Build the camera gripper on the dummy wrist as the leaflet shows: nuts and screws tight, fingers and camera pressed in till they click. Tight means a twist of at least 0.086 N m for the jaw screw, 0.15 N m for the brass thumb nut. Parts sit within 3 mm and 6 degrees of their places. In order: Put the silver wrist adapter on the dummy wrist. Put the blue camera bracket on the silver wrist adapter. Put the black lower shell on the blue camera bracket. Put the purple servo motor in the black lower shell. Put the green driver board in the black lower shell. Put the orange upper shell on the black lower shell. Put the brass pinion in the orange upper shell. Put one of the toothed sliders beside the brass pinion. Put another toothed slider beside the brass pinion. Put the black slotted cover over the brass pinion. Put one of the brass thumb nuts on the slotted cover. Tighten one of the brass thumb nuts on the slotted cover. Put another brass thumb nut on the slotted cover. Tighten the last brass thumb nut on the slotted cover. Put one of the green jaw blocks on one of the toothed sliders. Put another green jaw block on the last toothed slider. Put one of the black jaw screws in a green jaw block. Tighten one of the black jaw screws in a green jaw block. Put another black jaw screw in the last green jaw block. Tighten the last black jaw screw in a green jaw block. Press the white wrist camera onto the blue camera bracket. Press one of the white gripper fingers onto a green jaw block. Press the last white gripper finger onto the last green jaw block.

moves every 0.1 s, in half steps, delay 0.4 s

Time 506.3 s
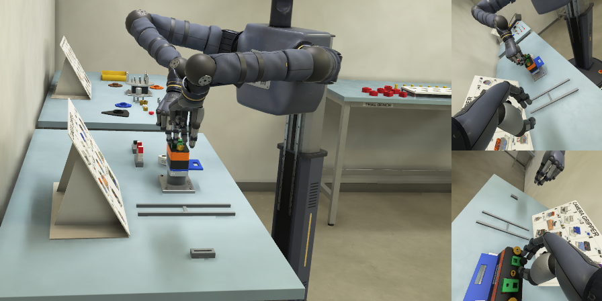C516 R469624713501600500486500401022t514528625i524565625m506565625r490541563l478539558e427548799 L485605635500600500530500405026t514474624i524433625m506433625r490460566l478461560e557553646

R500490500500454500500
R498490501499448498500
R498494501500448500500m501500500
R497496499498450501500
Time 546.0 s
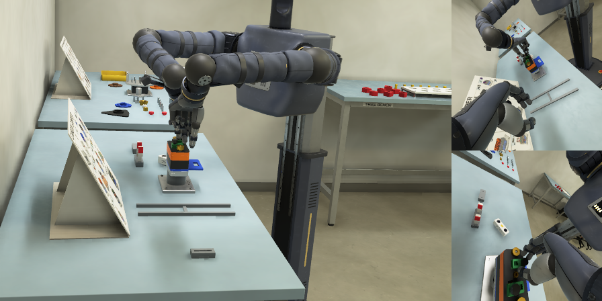C516 R473624725500600500535500594021t515529625i524565626m506564626r490540566l479539559e438561769 L485605635500600500530500405026t514474624i524433625m506433625r490460566l478461560e557554647

Rt500505500i500492500m500494500
Rt500505500i500493499m500499499
R500502500500502500500t500501500i499495499m500498499
R500502500500508500500t500506498m500495498
R500500500500526500500t501511496i498495498m500493497r500500497l500500497
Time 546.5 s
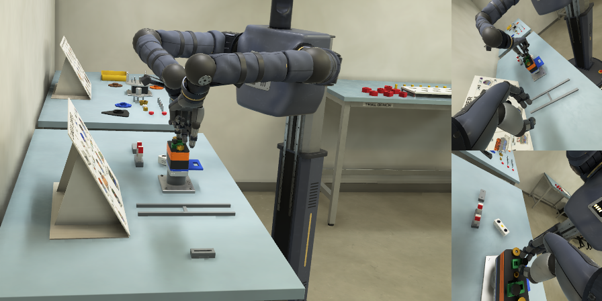C516 R473624725500600500535500594012t515533625i524559626m506561626r490540566l479539559e438561769 L485605635500600500530500405026t514474624i524433625m506433625r490460566l478461560e557554647

R500500500500548500500l501500497
R498500501500578500500r500500497e473506549
R499500503498602501500t502511497r500500497l501501498
R499500503498614501500t502512496i499495498m499493497l501500498e460500589 Le500500500
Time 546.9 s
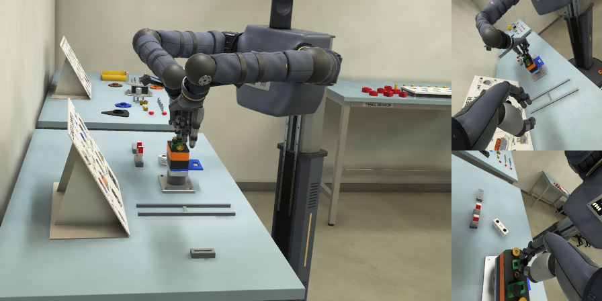C516 R474624725500600500539500592010t515533625i524556626m507559626r490540565l479539559e438561770 L485605635500600500530500405026t514474624i524433625m506433625r490460566l478461560e557554647

R499500503499616498500t502514495i499494497m499492497r500500497l500500498
R496500502499616498500r500500497l500500498e470486602
R498500501498614501500l500500498
R498498501498610501500i498493498r500501498l500501498
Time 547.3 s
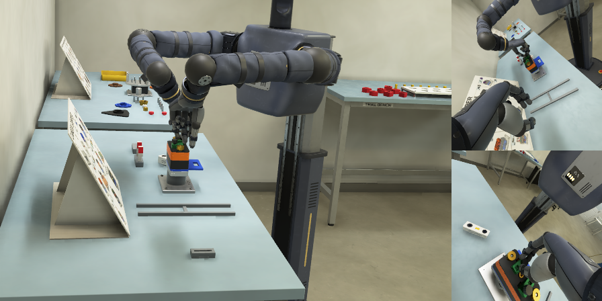C516 R474624725499600500585501552009t515534624i524556626m507559625r490540561l479540556e433563779 L485605635500600500530500405026t514474624i524433625m506433625r490460566l478461560e557553647

R498500501497606499500r500501498l500501498e495454574
R498500501498596501500
R498500501498582501500e513414520
R498498501498566501500t501512496m500491496r499501499l500501499
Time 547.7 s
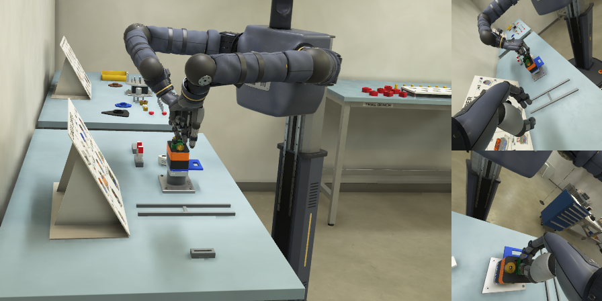C516 R474624725499600501596501471008t516535624i525556625m506560626r490540558l479540553e426560799 L485605635500600500530500405026t514474624i524433625m506433625r490460566l478461560e557554647

R499498503500554500500e514446498
R499500503500554500500e499500509
R497500503500558500500t500510497i498494498m499492497r500502499
R497500503501568502500t500508497i498495498m499493497e492530497
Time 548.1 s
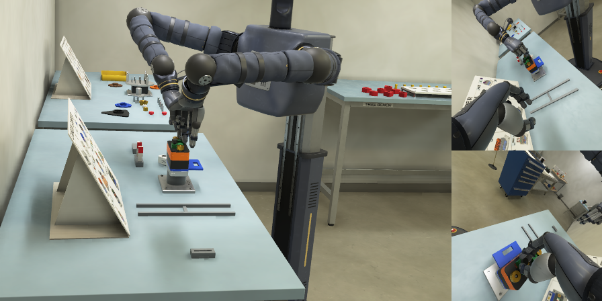C516 R474624725500600500558500418008t516535624i524556626m506560626r490541557l478541552e426547809 L485604635500600500530500405026t514474624i524433625m506433625r490460566l478461560e557554647

R498500501501578502500t500509497
R499500498499590503500t500510497i498492497m500491496e497534453
R497500499498602501500t500512496
R497500499500608500500e517518397
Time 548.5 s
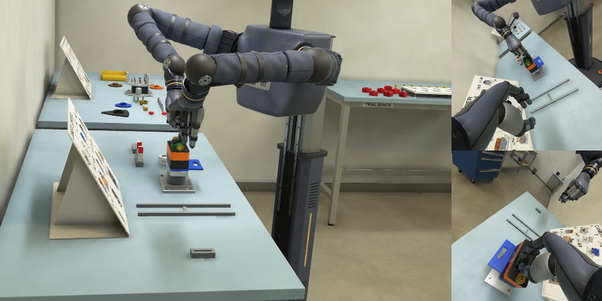C516 R474624725501600501520500402008t516535624i524557626m506560626r490542556l478542551e427544811 L485605635500600500530500405026t514474624i524433625m506433625r490460566l478461560e557554647

R498498501501602502500t500513496
R500498500501588502500
R498498501501570502500e526514428
R499498503501550502500
